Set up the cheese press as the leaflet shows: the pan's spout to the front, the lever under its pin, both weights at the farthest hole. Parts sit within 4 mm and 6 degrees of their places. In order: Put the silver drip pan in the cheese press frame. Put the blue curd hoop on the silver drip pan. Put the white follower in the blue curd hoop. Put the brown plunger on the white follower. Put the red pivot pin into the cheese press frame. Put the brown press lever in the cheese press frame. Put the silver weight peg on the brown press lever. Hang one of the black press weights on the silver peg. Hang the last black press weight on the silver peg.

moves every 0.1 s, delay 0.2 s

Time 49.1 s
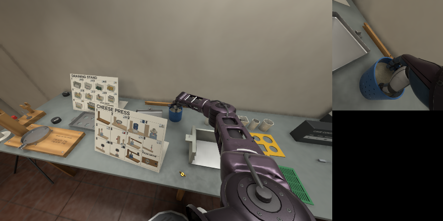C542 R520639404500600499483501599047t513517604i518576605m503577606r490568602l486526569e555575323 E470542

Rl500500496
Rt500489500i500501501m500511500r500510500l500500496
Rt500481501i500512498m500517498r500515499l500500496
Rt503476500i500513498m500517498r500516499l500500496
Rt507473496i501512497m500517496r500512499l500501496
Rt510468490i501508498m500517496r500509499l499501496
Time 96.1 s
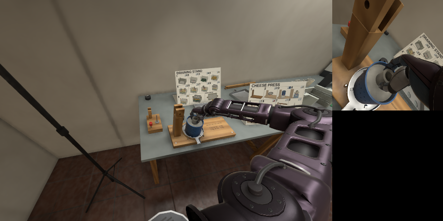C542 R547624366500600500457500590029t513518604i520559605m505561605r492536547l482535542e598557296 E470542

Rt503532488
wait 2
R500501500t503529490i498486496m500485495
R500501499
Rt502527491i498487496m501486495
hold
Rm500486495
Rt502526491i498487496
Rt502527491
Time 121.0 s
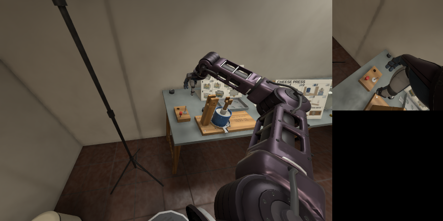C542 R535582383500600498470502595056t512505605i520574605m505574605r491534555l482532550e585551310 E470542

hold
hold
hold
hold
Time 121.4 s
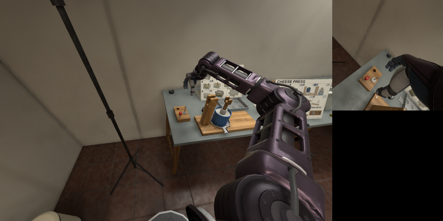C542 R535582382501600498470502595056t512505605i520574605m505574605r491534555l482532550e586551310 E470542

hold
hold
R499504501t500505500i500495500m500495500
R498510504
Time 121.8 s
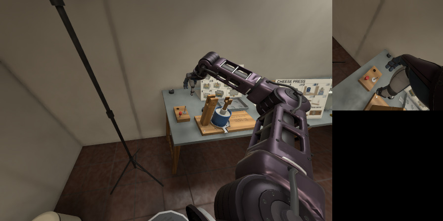C542 R535582382500600498470502595056t512505605i520574605m505574605r491534555l482532550e585551310 E470542

R497520509t500501500i500499500m500499500
R494528513t501508499i500496500m500496499r500500499
R492537517501499500500t501500500i500499500m500499500r501500500
R491543520t501508500i500495500m500495500r500500499
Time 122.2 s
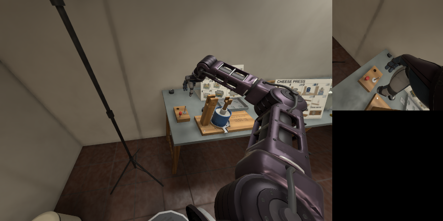C542 R533590386500600498470502595045t513512604i520569605m505569605r491534555l482532550e583553312 E470542

R491547521t500498500i500501500m500501500r500500501
R492547519i500501500m500501500
R493548515
R494548511
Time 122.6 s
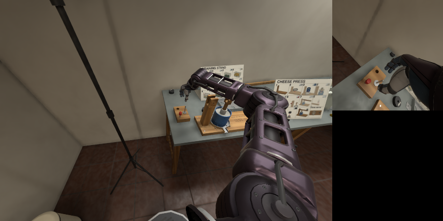C542 R530608394500600498469502595045t513511604i520568605m505568605r492534556l482532550e577558316 E470542

R496547507
R497542505
R499536502
R499529501
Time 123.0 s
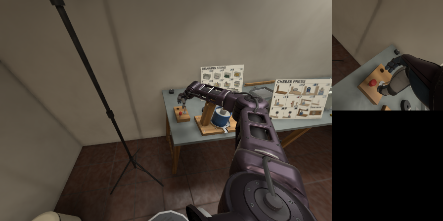C542 R529623397500600498469502595046t513510604i520568605m505568605r492534556l482532550e572564319 E470542

R499520500
R499512499
hold
R500501499
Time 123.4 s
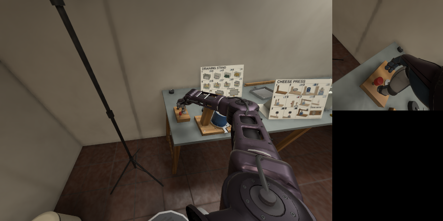C542 R529632398500600499469502595046t513510604i520568605m505568605r492534556l482532550e569568319 E470542

hold
hold
hold
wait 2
R500498498
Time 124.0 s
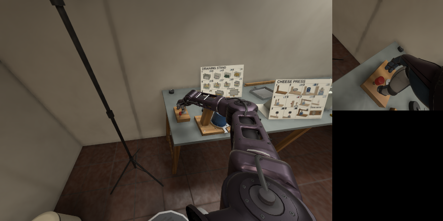C542 R529633398500600499469501595046t513510604i520568605m505568605r492534556l482532550e569569320 E470542

hold
R500498498
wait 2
R499500498
R500502498
R500504498500499500500
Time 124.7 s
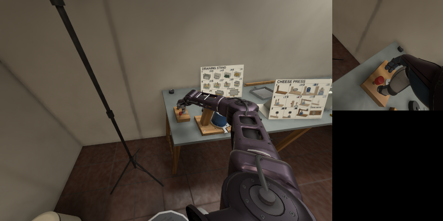C542 R529632398500600499469501595046t513510604i520568605m505568605r492534556l482532550e569568319 E470542

R500505499
R499505499
R500506499
R500506499
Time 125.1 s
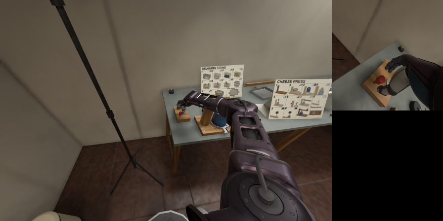C542 R529635398500600499469501595046t513510604i520568605m505568605r492534556l482532550e569569319 E470542

R500506499
R500505499
R500506498
R500506498
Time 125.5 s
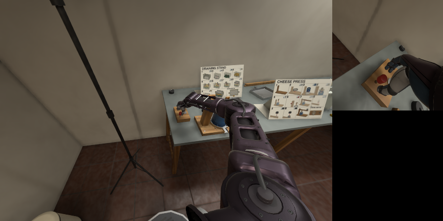C542 R529637398500600499469501595046t513510604i520568605m505568605r492534556l482532550e568570320 E470542

R500505499
R500504499
R500503499
hold
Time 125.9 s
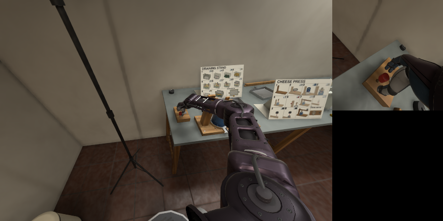C542 R530639398500600499469501595046t513510604i520568605m505568605r492534556l482532550e567571320 E470542

hold
hold
Rt500505500i500495500m500495500
hold
Rt500505500i500495500m500495500
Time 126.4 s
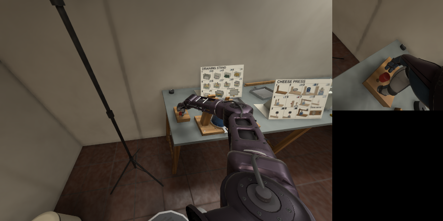C542 R530640398500600499469501595044t513511604i520568605m505567605r492534556l482532550e567572320 E470542

Rt500504500i500495500m500495500
Rt500504500i500495500m500495500
Ri500495500m500495500
Rt500504500i500495500m500495500
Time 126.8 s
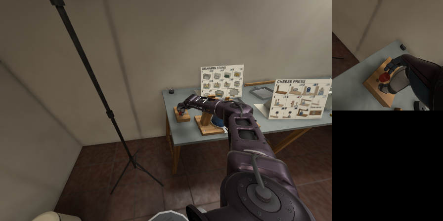C542 R530640398500600499469501595030t513517604i520560605m505560605r492534556l482532550e567572320 E470542

Rt500504500i500495500m500495500
Ri500495500m500495500
Rt499504500i500494500m500495500
Rt499504500i500494500m500495500
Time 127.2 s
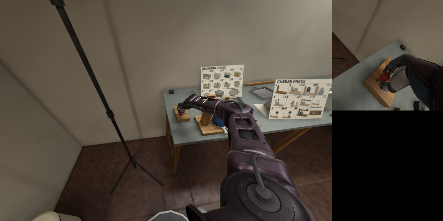C542 R530640398500600499469501595021t513521604i520554605m505554605r492534556l482532550e567572320 E470542

Rt500504500i500496500m500495500
Rt500499500i500500499m500497500
Rt501509498i499495498m500497498r500500499
Rt502520494i498490497m500493496r500500497l500501498
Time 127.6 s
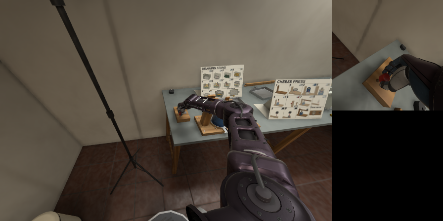C542 R530640398500600499469501595017t512521605i520551605m505550606r492534556l482532550e567572320 E470542

Rt503524491i498488496m500491495l501500498
Rt502520493i498490496m500492496l501500498
R499499498i498488496m499490496r500500498l501500498
Rt502520494r500500498
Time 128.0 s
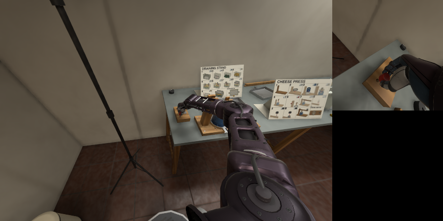C542 R530640398500600499469501595014t512524604i520551605m506550605r492534553l483533547e567572320 E470542

Rt503520493m499490495r500500498l500500498
Rt503521493m500489495r500500498l500500498
Rt503522492i497488495r500500498
R500497499i497487495r500500498l500501498
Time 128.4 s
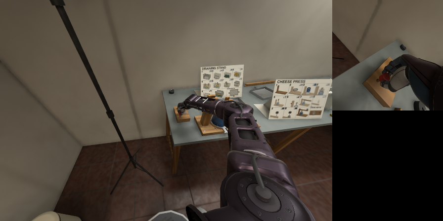C542 R530640398500600499469501595014t512524604i521550606m505550605r492534551l482533545e567572320 E470542

R500495499t503523492m499489494r500501498
R499489499m499488494
R499484498t504524491i496487495r500501499l500501499
R499479498r500501499
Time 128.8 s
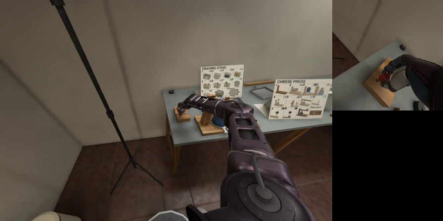C542 R530638398500600499469501595014t512524604i522550606m506550605r492534548l482534543e568571320 E470542

R499476498t504525491m498488494
R498472496
R498470493500501501500e511484497
R499469489500504502500t504525490i497486494r499501499
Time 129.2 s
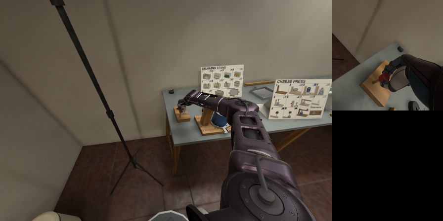C542 R529629397500600499469501595014t512524604i520550606m505550605r492535547l482535543e570567319 E470542

R500470486500507504500i497485494
R501474485499511506500t504526489m499487493
R501479485499515509500
R501485484499517510500
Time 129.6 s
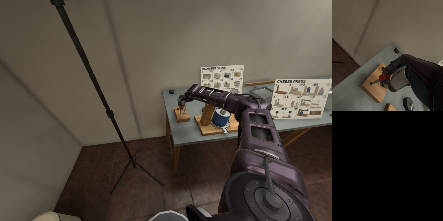C542 R529619394496600499477500597014t512524604i520551606m505550605r491536547l482535543e576562316 E470542

R502488484500518511500
R503489484500518511500
R505490484499519512500
R505490483499518512500
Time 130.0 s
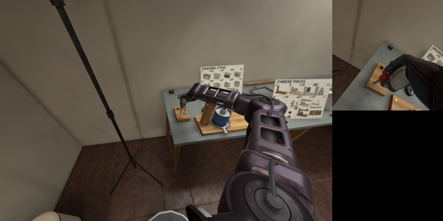C542 R530614387480598502503499600013t513525604i520551606m504550605r491536547l482535543e582561312 E470542

R506491483500518512500
R506491483500518513500
R507492482500518513500
R507492482499518513500
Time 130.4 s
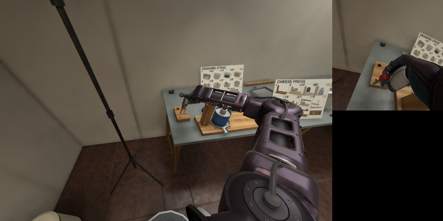C542 R532611382467594507524501597013t513525604i520551606m504550605r491536547l482535543e588559307 E470542

R507493483500517513500t502525490i498484493
R507493483500517514500
R507494483500517514500
R508493483500517514500
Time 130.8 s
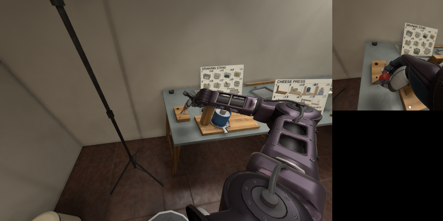C542 R535608375452586518547508588012t511525604i522550605m504549605r491536547l482535543e594558302 E470542

R509494483500517514500
R509495482500516514500
R510496482500516515500t506525490m501488494
R509496483500516515500
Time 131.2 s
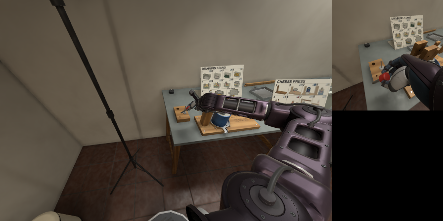C542 R538606370443577528561517577012t511525604i523549605m504549605r491536547l482535543e598556296 E470542

R509496484500516514500
R507497487500513511500
R505498491499509508500t505524490m499488494
R502499495499505505500t504518494i494487495m499492496
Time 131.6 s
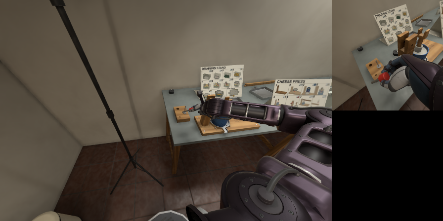C542 R542604364437566541572529563012t512525604i523550605m506549605r491536547l482535543e602554290 E470542

R500499498t505518494
Ri495487495
hold
hold
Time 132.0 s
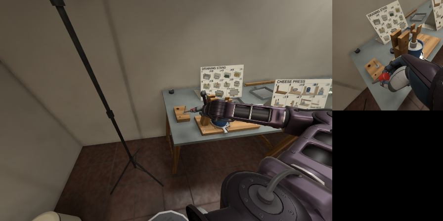C542 R542604363436564543573532560014t514524604i520551606m505549605r491536547l482535543e602553289 E470542

hold
hold
Rt501520493
R499500500
Rt501521493i497485494m500492496
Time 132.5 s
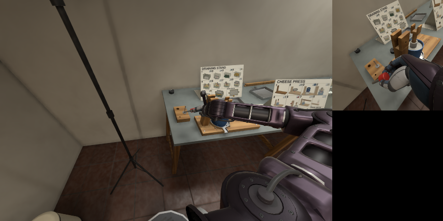C542 R542604363436564543573532561014t514524604i520551606m505549605r491536547l482535543e602553289 E470542

hold
R499500500
hold
hold
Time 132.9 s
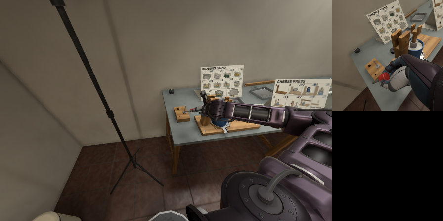C542 R542604363436564543573532561014t513524604i519551606m505549605r491536547l482535543e602553289 E470542

R500500498501501501500
R501499497501502502500
R503499495500505505500
R506498492500508509500
R509499489500512512500t500521493
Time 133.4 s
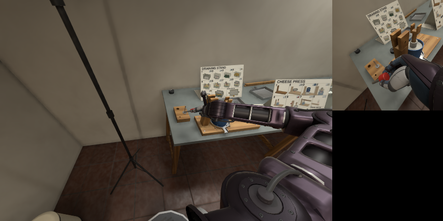C542 R542604363436562544573533560014t513524604i519551606m505549605r491536547l482535543e603553288 E470542

R511499488501514514500
R512499488500515515500e508500483
R512499488500515516500
R513499489500515516500
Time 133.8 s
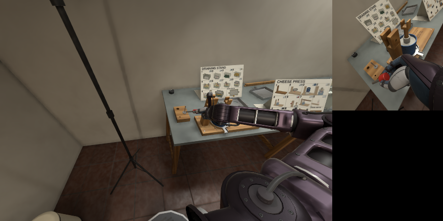C542 R546604360434552555575545548014t512524604i519551606m505549605r491536547l482535543e605552283 E470542

R513499489500515516500
R513499490500514517500i498486495
R513499491500514517500
R513499492500514517500
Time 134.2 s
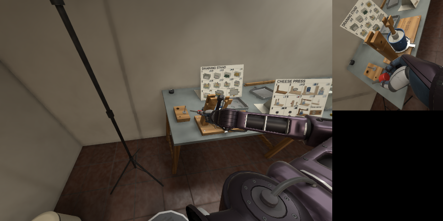C542 R552602355437536569571563532014t511524604i519550606m505549605r491536547l482535543e608551276 E470542

R513500493500514516500
R514501494500514517500
R514501495500514517500
R514502495500514517500
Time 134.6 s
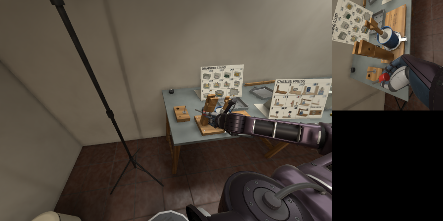C542 R557602353444523580560577520014t511524604i519550606m505549605r491536547l482535543e610551270 E470542

R514502496500513517500
R514501497500513517500
R514500498499513517500
R514500499499513517500
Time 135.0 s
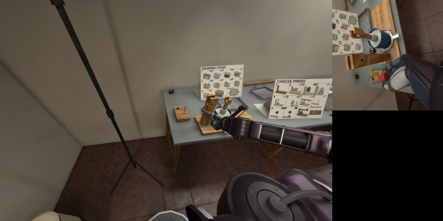C542 R562602352454513588546588511014t511524604i519550606m505549605r491536547l482535543e611553264 E470542

R513500500500513518500
R513500501500513518500t504521493m500492497
R512501502500512518500
R511501502499511517500
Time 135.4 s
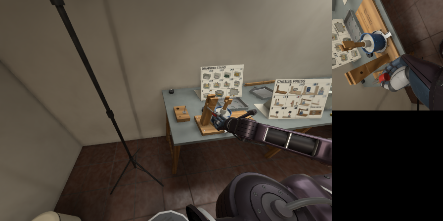C542 R568602352468504595526597505014t511524604i519550606m505549605r491536547l482535543e612556259 E470542

R509500501499510515500
R506499500500508511500t503522492m500492496
R503499500500505507500
R501500500500503504500t503523492i498485494m500491496
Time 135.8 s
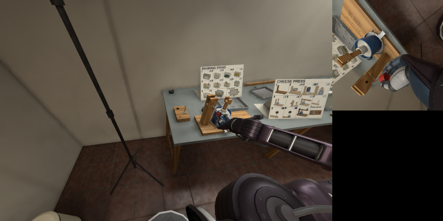C542 R573602353483499598503600502014t512524604i519550606m505549605r491536547l482535543e612559256 E470542

hold
hold
hold
Rt504523492
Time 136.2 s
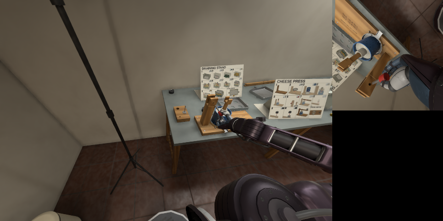C542 R574602353485498599499600502013t511524604i521550606m505549605r491536547l482535543e612559255 E470542

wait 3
R498500502
R498499503499500500500
R498499505
R498499506t505523491
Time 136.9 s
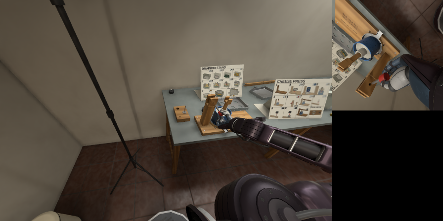C542 R574602353485499599500600501013t511524604i521550606m505549605r491536547l482535543e612559256 E470542

R497499507499500500500
R497499507498499500500
R497499507498499499500
R498499506
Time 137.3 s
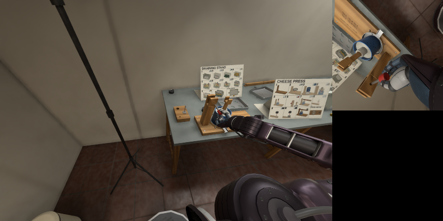C542 R573602356485500599499600500013t512524604i521550606m505549605r491536547l482535543e611558259 E470542

R498499504499500499500
R498499503499500500500
R498499501
hold
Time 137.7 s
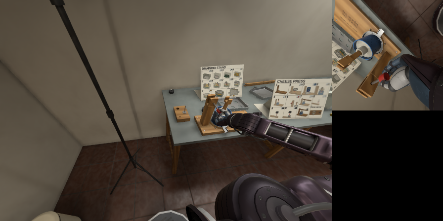C542 R573601358484502599500600498013t512524604i521550606m505549605r491536547l482535543e611557261 E470542

Rt505523491i496484493
hold
hold
hold
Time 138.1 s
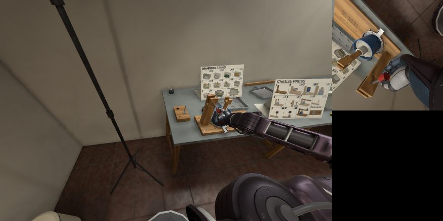C542 R573601358484502599500600498013t513524604i520551606m505549605r491536547l482535543e611557261 E470542

R500500500
hold
R500500500
Rt503525491i497482493m500490495
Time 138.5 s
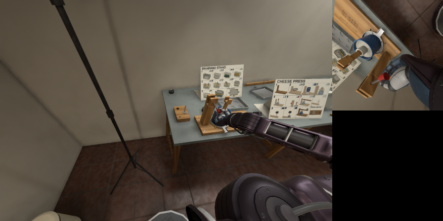C542 R573601358484502599500600498013t514524604i520551606m505549605r491536547l482535543e611557261 E470542

R499500501t503525490i497482492
R498500502t503526490
R498500503t502526490
R498499503
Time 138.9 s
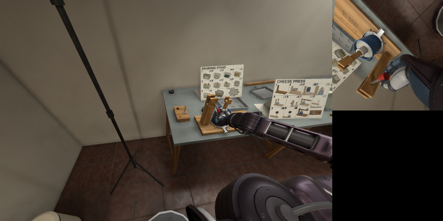C542 R573602358484502599500600498014t514524604i518551606m506549605r491536547l482535543e611557262 E470542

R498499504
R498500506
R499500501
hold
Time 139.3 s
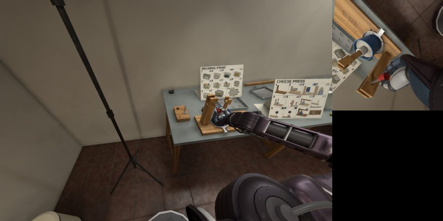C542 R573602359485502599500600498014t514524604i518551606m506549605r491536547l482535543e611557263 E470542

hold
hold
Rt501526490i499483493m499490495
R498500501
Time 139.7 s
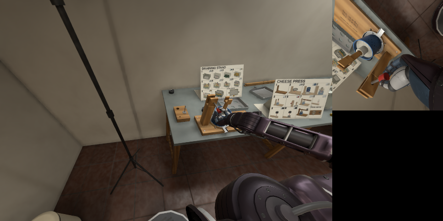C542 R573601358484502599500600498014t514524604i518551606m506549605r491536547l482535543e611557262 E470542

hold
R498500500
R498500499
R498499499t505525491i496485494
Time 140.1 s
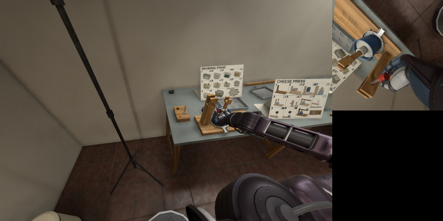C542 R573602358485502599500600498013t510525604i522550605m505549605r491536547l482535543e611557262 E470542

R497499499t505518494i496488495m499492496
hold
hold
Rm500493497
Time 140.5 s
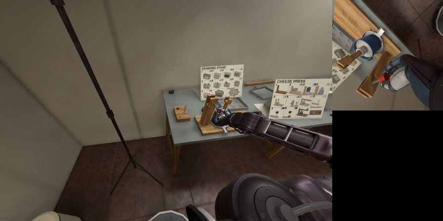C542 R573601358485502599500600498013t511524604i521550606m505549605r491536547l482535543e611557262 E470542

hold
hold
R500500500
R501499500
hold
